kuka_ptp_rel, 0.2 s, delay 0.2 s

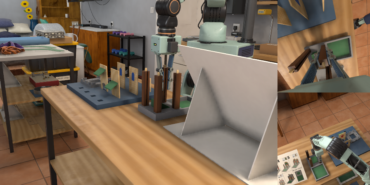R joints -30 41 -29 102 27 43 95, 521 66 917, 0 -2 -100, -95 31 0, 19. Torso joints 405. Base. Camera 1335 655 1183, -72 -63 -29, -66 75 1

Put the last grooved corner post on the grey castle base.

PTP_REL {A1 -0.06, A2 0.16, A3 -0.06, A4 -0.20, A5 -0.08, A6 0.19, A7 0.13}
GRIP(0.2)
